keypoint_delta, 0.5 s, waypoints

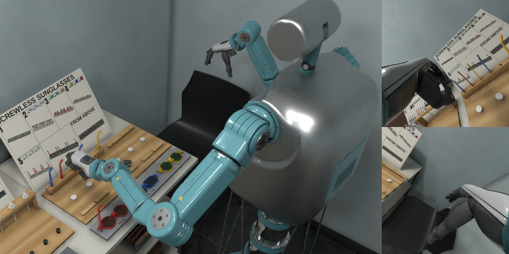R 172 955 1481, 0 100 0, -72 0 69, 96, tips 15 -12 123, 21 106 124, 4 106 125. L -309 1090 1022, -42 87 25, 74 49 -46, 10, tips 18 -29 106, 18 -64 108, 6 -44 74. Base. Camera 1264, 4 65 76, 100 -7 0

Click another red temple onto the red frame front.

R500500500501500500501500500 L438514570501498506507502502t500500500i500500501m500500500
